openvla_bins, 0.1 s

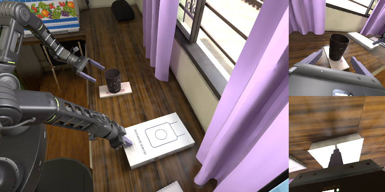R -72 224 897, 43 49 76, -37 -67 64, 0. L -281 -133 1164, 87 48 13, -29 69 -67, 110. Camera 1623, 1 -69 -72

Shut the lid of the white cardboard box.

128 128 128 128 128 128 3 128 128 127 128 128 128 255
